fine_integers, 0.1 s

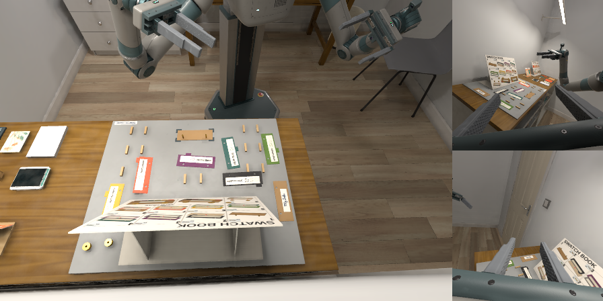R 491 -435 387, 78 56 -27, 61 -77 18, 58. L 513 99 284, 9 -99 -7, -91 -11 39, 128. Base. Camera 981 -592 722, -47 22 -86, 40 92 2
49139,-43504,38730,-21237,-9082,-17161,5766,51304,9883,28434,14871,-8883,9468,12800,0,0,0

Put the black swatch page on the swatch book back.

53621,-43587,32592,-22166,-10606,-15149,5766,51234,9907,28447,14855,-8885,9481,12800,-1,0,0
